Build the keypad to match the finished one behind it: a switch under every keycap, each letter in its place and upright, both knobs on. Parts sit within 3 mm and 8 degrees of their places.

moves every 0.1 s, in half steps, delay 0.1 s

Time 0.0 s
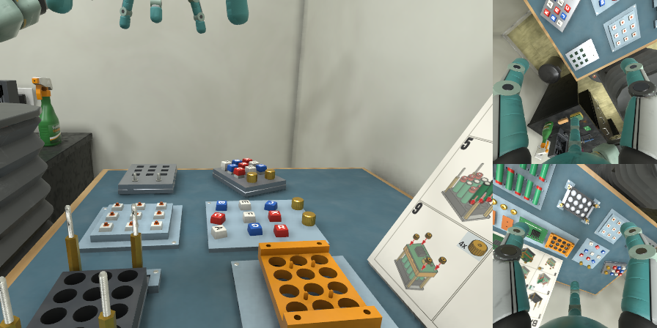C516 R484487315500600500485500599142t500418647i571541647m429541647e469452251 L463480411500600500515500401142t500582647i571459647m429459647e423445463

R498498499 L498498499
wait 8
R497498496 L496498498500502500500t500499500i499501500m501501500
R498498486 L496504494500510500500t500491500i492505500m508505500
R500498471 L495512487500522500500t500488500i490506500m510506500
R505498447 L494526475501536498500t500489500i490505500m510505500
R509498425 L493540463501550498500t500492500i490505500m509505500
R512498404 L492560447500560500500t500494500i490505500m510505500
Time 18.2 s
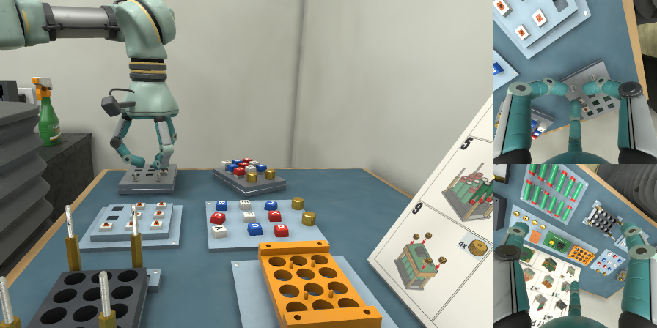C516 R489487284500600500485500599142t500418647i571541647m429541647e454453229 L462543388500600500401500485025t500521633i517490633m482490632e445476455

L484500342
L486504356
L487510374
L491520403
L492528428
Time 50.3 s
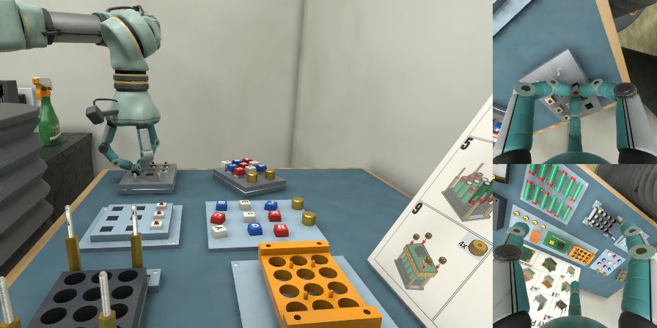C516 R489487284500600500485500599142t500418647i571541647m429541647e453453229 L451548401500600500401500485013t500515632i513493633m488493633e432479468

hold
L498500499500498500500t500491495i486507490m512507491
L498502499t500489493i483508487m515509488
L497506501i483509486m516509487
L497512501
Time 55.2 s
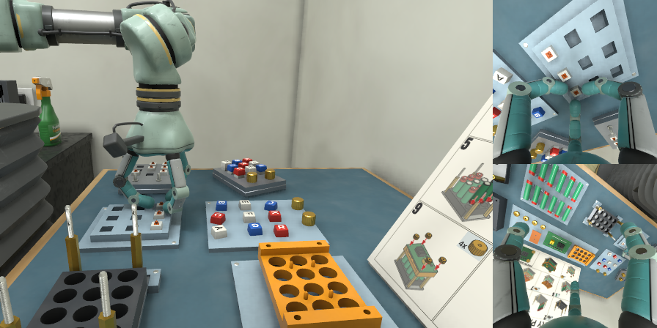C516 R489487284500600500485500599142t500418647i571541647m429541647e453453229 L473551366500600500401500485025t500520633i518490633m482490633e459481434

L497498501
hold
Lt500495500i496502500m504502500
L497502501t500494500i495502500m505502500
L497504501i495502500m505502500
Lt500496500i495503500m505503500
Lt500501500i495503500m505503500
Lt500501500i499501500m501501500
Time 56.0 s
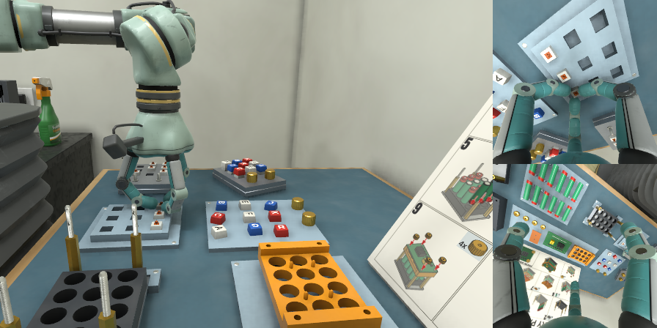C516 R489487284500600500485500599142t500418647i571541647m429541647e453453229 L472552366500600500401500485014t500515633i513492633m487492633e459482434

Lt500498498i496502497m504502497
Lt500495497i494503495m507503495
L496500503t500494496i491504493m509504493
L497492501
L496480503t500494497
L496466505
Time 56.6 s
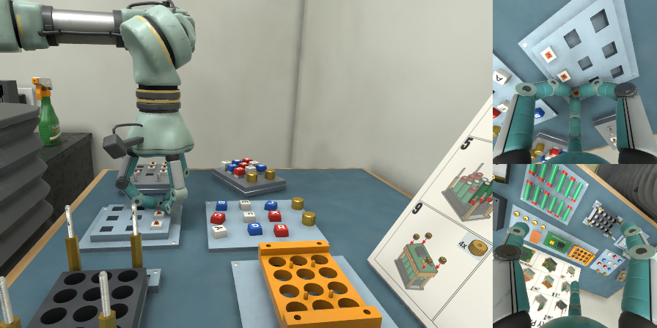C516 R489487284500600500485500599142t500418647i571541647m429541647e453453229 L472551366500600500401500485013t500515632i513493633m487493633e459482434

L490454511
L482456529
L471462553
L453474584e453490582
L442482610
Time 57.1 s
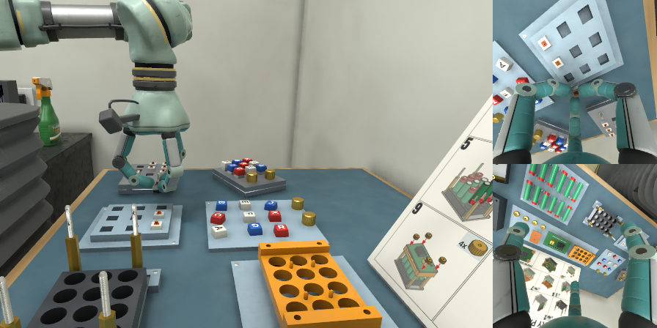C516 R489487284500600500485500599142t500418647i571541647m429541647e453453229 L470544371500600500401500485013t500515632i513493633m487493633e457477438

L430490629
L426494633
L428500625
L435502613
L447506592
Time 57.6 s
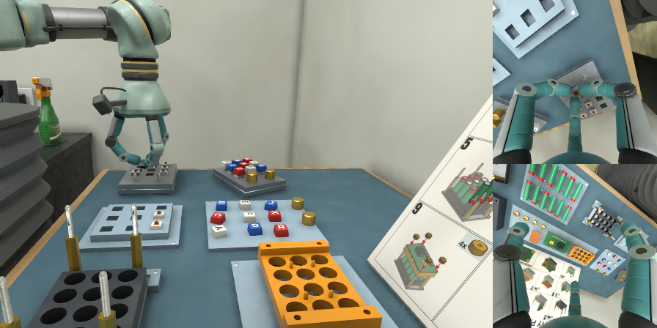C516 R488486284500600500485500599142t500418647i571541647m429541647e453453229 L456543397501600499401501485013t500515632i513493633m487493633e436476464

L459512573
L473518547
L485524526
L492522512
L496516503
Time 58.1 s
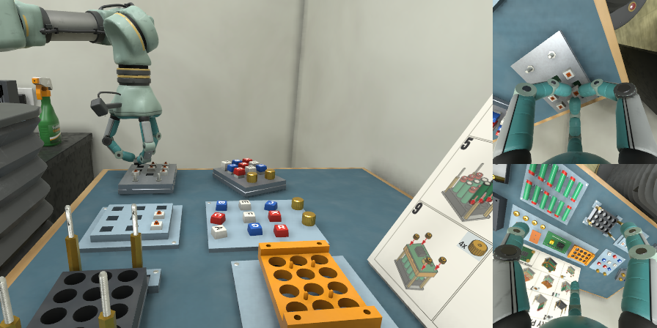C516 R488486284500600500485500599142t500418647i571541647m429541647e453453229 L450546407500600500401500485013t500515632i513493633m487493633e426477472

L497508501
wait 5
L498498499
hold
hold
L499500497t500492495i487507490m513507490
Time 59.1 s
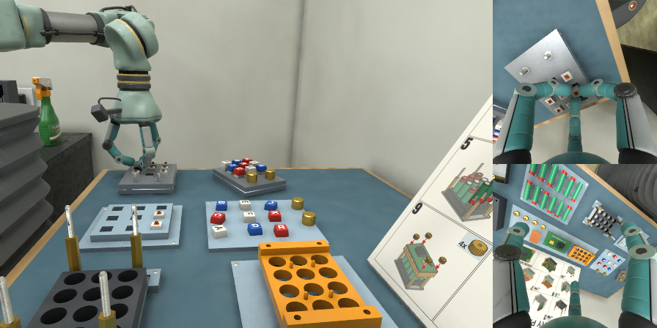C516 R489486284500600500485500599142t500418647i571541647m429541647e453453229 L450548407500600500401500485013t500515632i513493633m487493633e426479472

Lt500489493i484509487m516509487
L499506497
L498510499m516509486
L498516499i484509486
L497518501
L498516499
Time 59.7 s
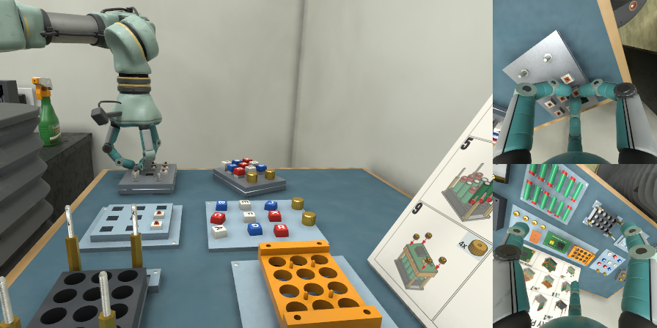C516 R489486284500600500485500599142t500418647i571541647m429541647e453453229 L450550407500600500401500485013t500515632i513493633m487493633e426480472

L498514499
L498514499
hold
L498506499
L498500499
L498498499
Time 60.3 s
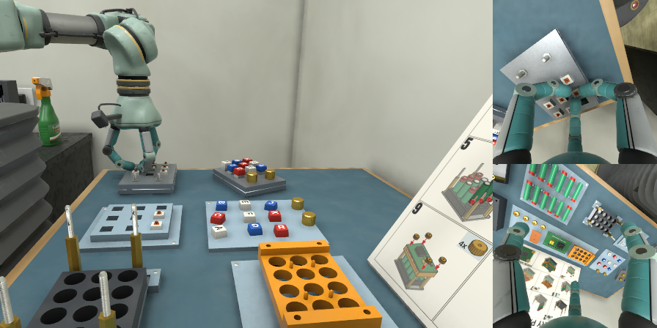C516 R488486284500600500485500599142t500418647i571541647m429541647e454453229 L450550407501600500401501484013t500515632i512493632m487493633e426480472

hold
hold
hold
L498496499t500494496i492505494m509505494
L498494499t500501500i499500500m501500500
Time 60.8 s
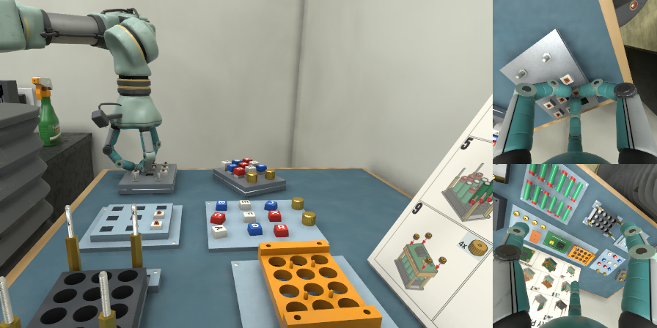C516 R488486284500600500485500599142t500418647i571541647m429541647e454453229 L450550407500600500401500485013t500515632i512493632m487493633e427480472

L498486499t500502500i501499500m499499500
L499478497t500503500i503498500m497498500
L503468488t500504500i504498500m496498500
L509464476t500504500i505498500m496497500
L521466450m497498500
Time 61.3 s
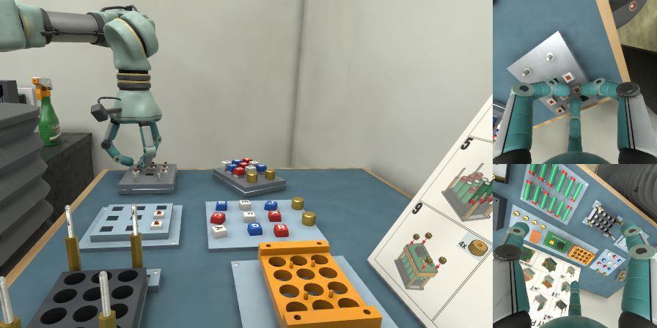C516 R488486284500600500485500599142t500418647i571541647m429541647e453453229 L451547406500600500401500485020t500518632i515491632m484491633e427479472

L536472424
L551480392
L562488368
L568494353
L567498348
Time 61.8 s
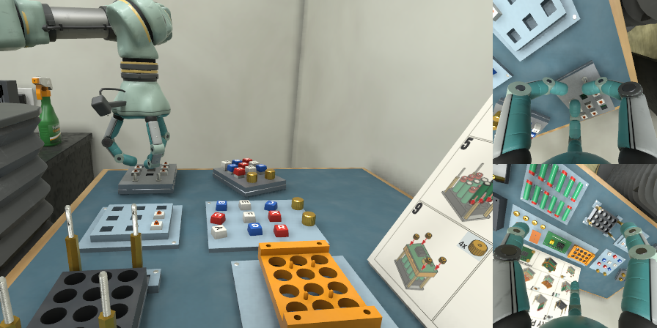C516 R489487284500600500485500599142t500418647i571541647m429541647e453453229 L460543388500600500401500485025t500520632i517490632m482490633e442475459

L563502357
L555508374
L543518399
L533526425
L520534454
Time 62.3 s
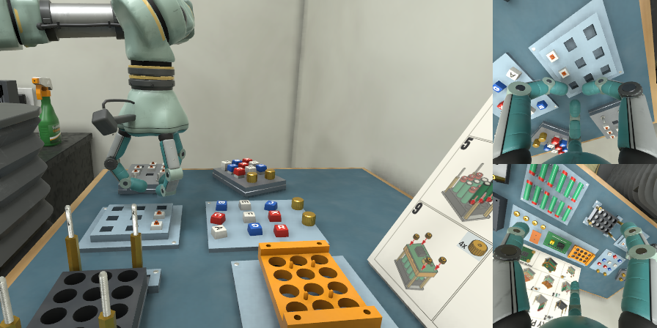C516 R489487284500600500485500599142t500418647i571541647m429541647e453453229 L471545363499600500401500485025t500520632i517490632m482490633e459476433

L511534477
L503528493
L499518497e503522495
L498510499e501518503
hold
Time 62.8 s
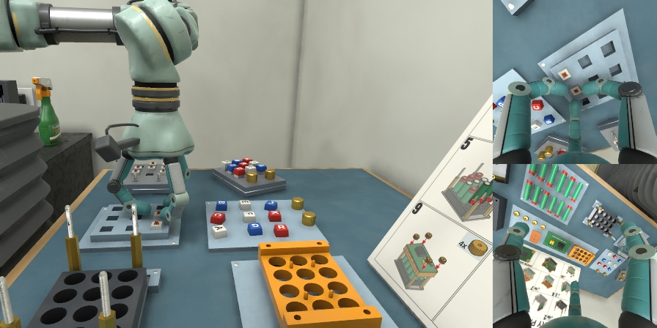C516 R489487284500600500485500599142t500418647i571541647m429541647e453453229 L474551358500600500401500485025t500520632i517490632m482490633e462480426

hold
hold
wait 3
L497498501
L497500501t500495500i496502500m505503499
L496504503m505503499
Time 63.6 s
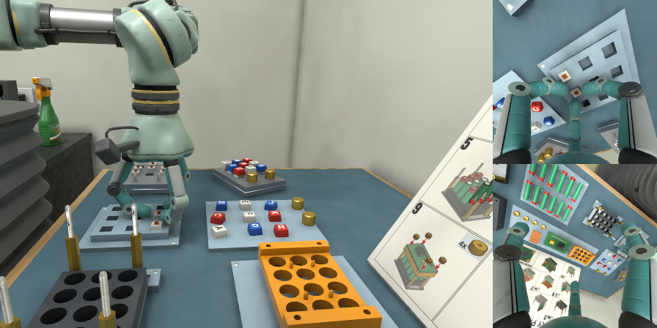C516 R489487284500600500485500599142t500418647i571541647m429541647e454453229 L474551358500600500401500485025t500520632i517490632m482490633e462482426

Lt500495500m504502500
Lt500496500i496502500m504502500
Lt500496500i496502500m504502500
Lt500502500i496502500m500500501
Lt500500499i498501499m502501499
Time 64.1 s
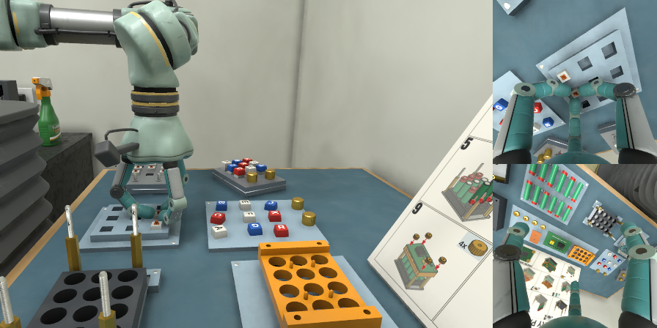C516 R488487284500600500485500599142t500418647i571541647m429541647e454453229 L474552358500600500401500485014t500514633i513492633m487492633e462482427

Lt500497497i496503496m505503496
L497496501t500494496i493504494m508504494
L497486501i492504494m509505494
L496472503t500494497
L496458505
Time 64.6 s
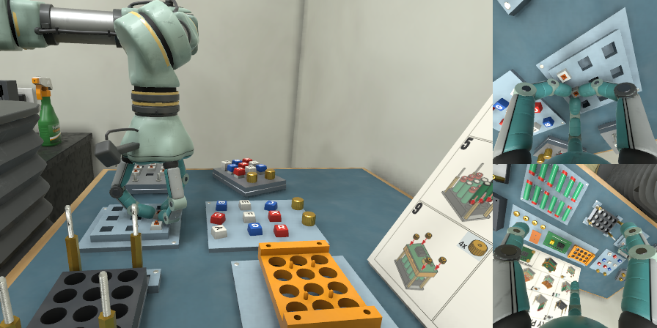C516 R489487284500600500485500599142t500418647i571541647m429541647e454453229 L474551358500600500401500485013t500515632i513493632m487493633e462482427

L489454519
L479456543
L466466572
L455476600
L444486624
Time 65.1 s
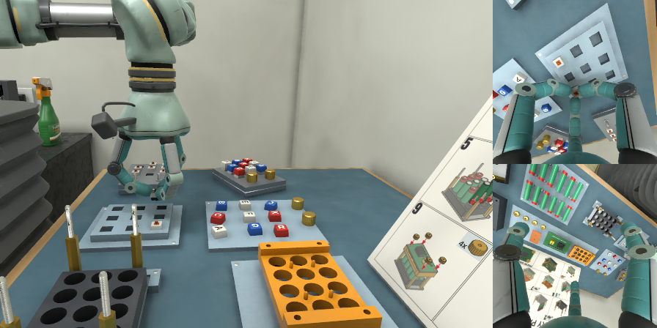C516 R489487284500600500485500599142t500418647i571541647m429541647e454453229 L471543365500600500401500485013t500515632i513493632m487493633e458476436

L437492643
L433496652
L431498651e383506639
L433500641e380510622
L440502627e382508604
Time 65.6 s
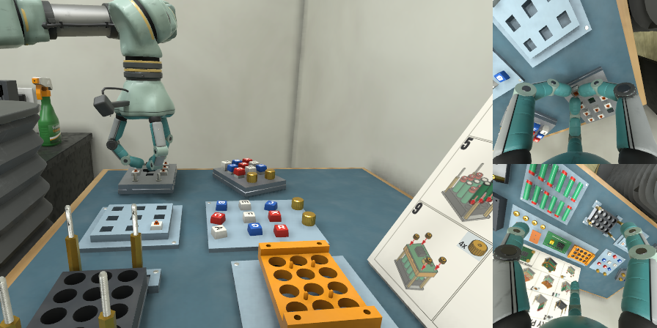C516 R489486284500600500485500599142t500418647i571541647m429541647e454453229 L459542393501600499401500485013t500515632i513493632m487493633e438475463

L450506607
L459512587
L471516561
L482522538
L491522518
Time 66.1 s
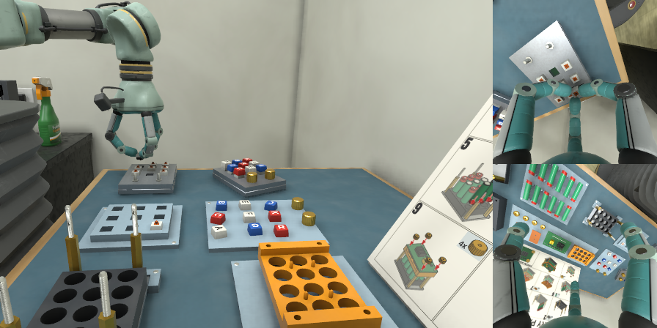C516 R488486284500600500485500599142t500418647i571541647m429541647e454453229 L450544411500600499401500485013t500515632i513493632m487493633e422477475

L497518507
L498512504
L497506501
hold
hold
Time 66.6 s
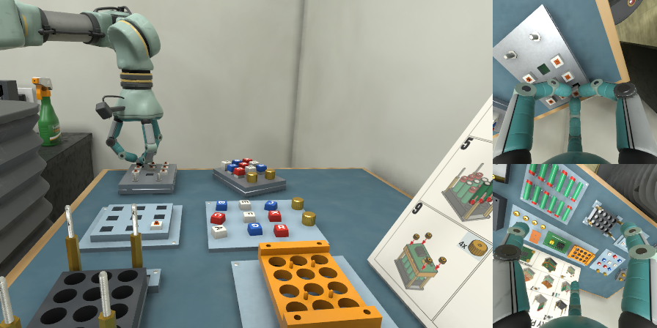C516 R489487284500600500485500599142t500418647i571541647m429541647e454453229 L449548413500600500401500485013t500515632i513493632m487493633e420479476

hold
L497500501t500493495i490504493m511505492
L497502501500498500500t500489492i486507489m515508488
L496506503i485508488m516509487
L497510501t500489492
L497516501
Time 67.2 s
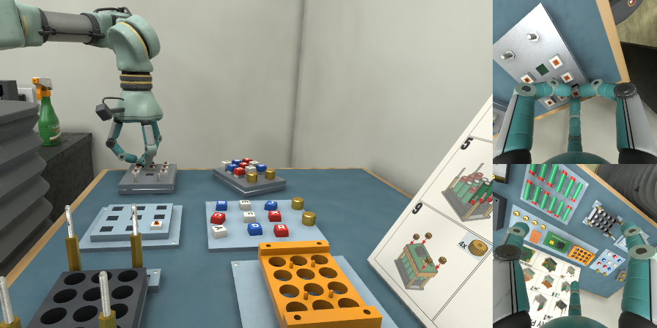C516 R489486284500600500485500599142t500418647i571541647m429541647e454453229 L449549413500600500401500484013t500514632i513493632m487493633e419479476

L498518499
L497516501i484508488
L497514501
hold
Lt500488492i485508490
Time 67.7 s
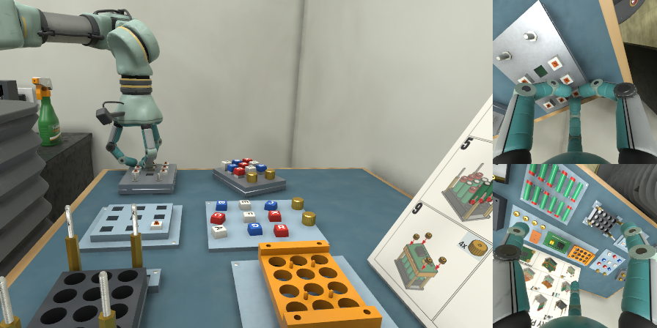C516 R488486284500600500485500599142t500418647i571541647m429541647e454453229 L449550413501600499401501484013t500515632i512493632m487493633e419480477

L497506501i485509489
L497500501
L497498501
hold
hold
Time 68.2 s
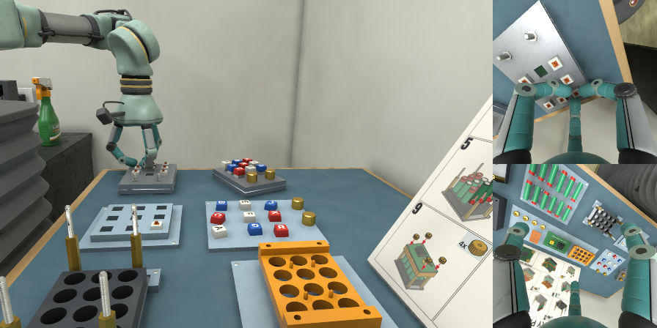C516 R489487284500600500485500599142t500418647i571541647m429541647e454453229 L449550413501600499401500484013t500515632i512493632m487493633e419480477

hold
L497498501t500494496i492504494m509505494
L497494501t500501500i500501500m501500500
L497488501t500502500i501499500m499499500
L498478499t500503500i503498500m497498500
L502468490500490500500t500505500i504498500m495498500
L507462477500476500500i504498500m496498500
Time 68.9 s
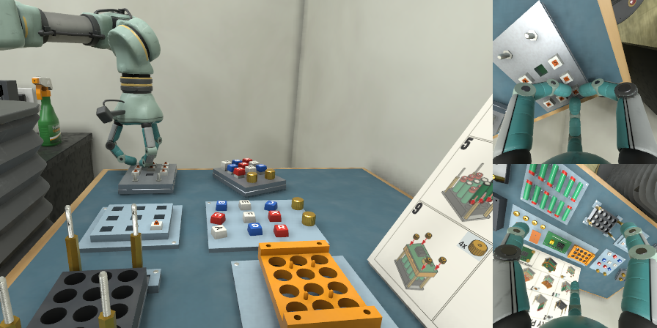C516 R489487284500600500485500599142t500418647i571541647m429541647e454453229 L449549414500600500401500484015t500516633i513492632m487492633e419479476

L518464449500458500500t500503500m497498500
L529472421500440500500i502499500
L544482388500424500500
L553490364500412500500
L559492347500402500500
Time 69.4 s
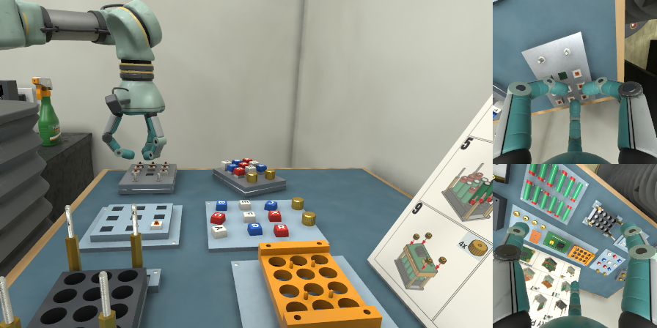C516 R488486284500600500485500599142t500418647i571541647m429541647e454453229 L453543403500600500410500457025t500521633i517490632m482490633e430478469

L561494339500396500500
L562496337498394499500
L558500340498394499500
L554506353499400497500
L547510367499408497500
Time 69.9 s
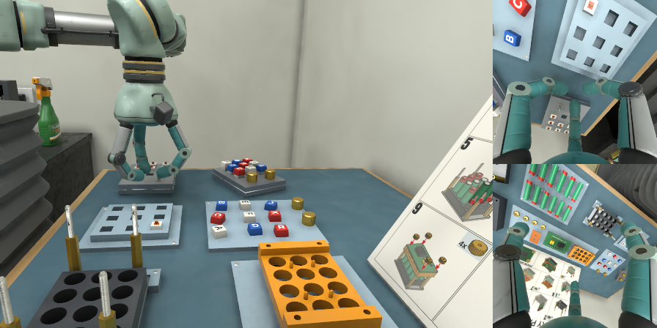C516 R489487284500600500485500599142t500418647i571541647m429541647e454453229 L466543372499600500458500409025t500521633i518490632m482490633e455483441

L539518394499420497500
L529526421498434499500
L516532452498456499500
L507534477498474499500
L501528494
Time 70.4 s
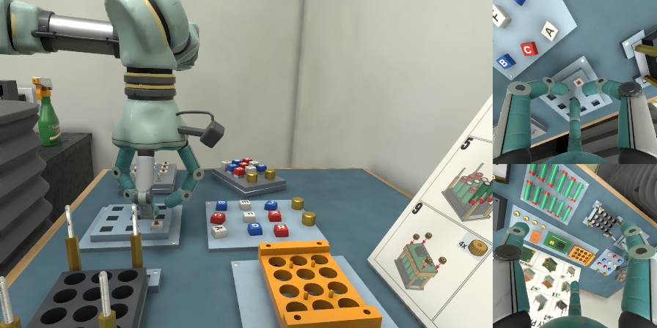C516 R489487284500600500485500599142t500418647i571541647m429541647e454453229 L474547351500600500510500400025t500521633i518490632m482490633e464490421

L498518499
L497510501e499516497
Le499514497
hold
hold
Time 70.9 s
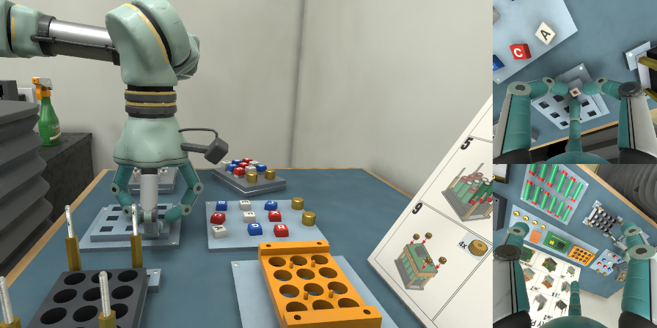C516 R489487284500600500485500599142t500418647i571541647m429541647e454453229 L474551350500600500515500401025t500521633i518490632m482490633e464494420

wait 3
L498498504
hold
hold
L496498503
hold
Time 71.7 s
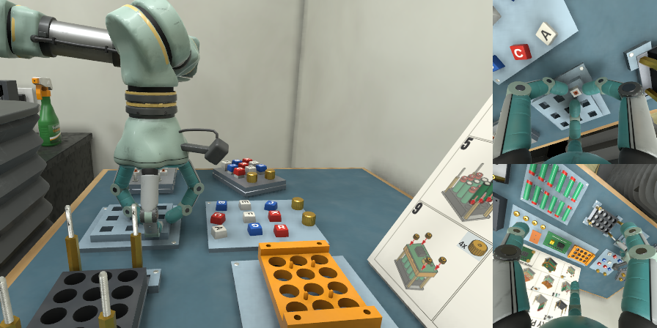C516 R489487284500600500485500599142t500418647i571541647m429541647e454453229 L474551350500600500514500401025t500521633i518490632m482490633e464494420

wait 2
L497500501t500495500i497502500m504502500
L497504501i496502500m505503500
Lt500495500
Lt500496500i496502500m505503500
Lt500496500i496502500m504503500
